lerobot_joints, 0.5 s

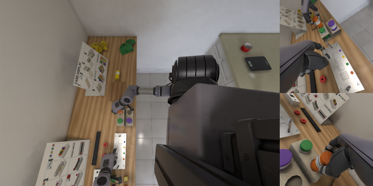R joints -17 14 94 -140 46 135, 353 -184 995, 1 0 -100, 84 54 1, 35, tips 15 22 124, 23 71 125, 5 72 125, -12 43 55, -28 39 51. L joints -11 9 102 -147 83 105, 312 152 1036, -6 20 -98, -25 94 21, 0, tips 33 -78 95, 26 -110 121, 5 -40 64, -11 -37 59, -27 -36 54. Torso joints 768. Base. Camera 167 -53 1854, 5 -34 -94, -99 -14 0
{"right_j1.pos": -16.8, "right_j2.pos": 14.1, "right_j3.pos": 93.5, "right_j4.pos": -140.1, "right_j5.pos": 46.4, "right_j6.pos": 135.4, "right_grip.pos": 36, "right_thumb_x.pos": 14.9, "right_thumb_y.pos": 21.9, "right_thumb_z.pos": 124.2, "right_index_x.pos": 22.7, "right_index_y.pos": 71.3, "right_index_z.pos": 125.2, "right_middle_x.pos": 5.0, "right_middle_y.pos": 71.7, "right_middle_z.pos": 125.1, "right_ring_x.pos": -11.8, "right_ring_y.pos": 42.7, "right_ring_z.pos": 55.4, "right_little_x.pos": -27.6, "right_little_y.pos": 39.4, "right_little_z.pos": 51.4, "left_j1.pos": -11.1, "left_j2.pos": 9.1, "left_j3.pos": 101.6, "left_j4.pos": -147.0, "left_j5.pos": 83.3, "left_j6.pos": 105.5, "left_grip.pos": 0, "left_thumb_x.pos": 32.9, "left_thumb_y.pos": -78.3, "left_thumb_z.pos": 94.8, "left_index_x.pos": 26.5, "left_index_y.pos": -110.3, "left_index_z.pos": 121.1, "left_middle_x.pos": 5.0, "left_middle_y.pos": -40.4, "left_middle_z.pos": 63.9, "left_ring_x.pos": -11.2, "left_ring_y.pos": -37.0, "left_ring_z.pos": 58.7, "left_little_x.pos": -26.9, "left_little_y.pos": -36.3, "left_little_z.pos": 54.2, "t1.pos": 768.3, "forward.pos": 0.0, "left.pos": 0.0, "turn_left.pos": 0.0}

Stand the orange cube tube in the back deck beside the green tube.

{"right_j1.pos": -15.1, "right_j2.pos": 11.8, "right_j3.pos": 82.8, "right_j4.pos": -135.8, "right_j5.pos": 39.9, "right_j6.pos": 126.2, "right_grip.pos": 21, "right_thumb_x.pos": 17.1, "right_thumb_y.pos": 42.9, "right_thumb_z.pos": 119.0, "right_index_x.pos": 21.7, "right_index_y.pos": 59.7, "right_index_z.pos": 122.4, "right_middle_x.pos": 5.0, "right_middle_y.pos": 62.4, "right_middle_z.pos": 122.3, "right_ring_x.pos": -11.6, "right_ring_y.pos": 42.5, "right_ring_z.pos": 55.8, "right_little_x.pos": -27.4, "right_little_y.pos": 39.5, "right_little_z.pos": 51.3, "left_j1.pos": -11.1, "left_j2.pos": 9.1, "left_j3.pos": 101.5, "left_j4.pos": -147.0, "left_j5.pos": 83.3, "left_j6.pos": 105.5, "left_grip.pos": 0, "left_thumb_x.pos": 32.9, "left_thumb_y.pos": -78.4, "left_thumb_z.pos": 94.9, "left_index_x.pos": 26.2, "left_index_y.pos": -110.4, "left_index_z.pos": 121.1, "left_middle_x.pos": 5.0, "left_middle_y.pos": -40.6, "left_middle_z.pos": 63.7, "left_ring_x.pos": -11.0, "left_ring_y.pos": -37.1, "left_ring_z.pos": 58.6, "left_little_x.pos": -26.8, "left_little_y.pos": -36.3, "left_little_z.pos": 54.1, "t1.pos": 768.3, "forward.pos": 0.0, "left.pos": -0.3, "turn_left.pos": 0.0}
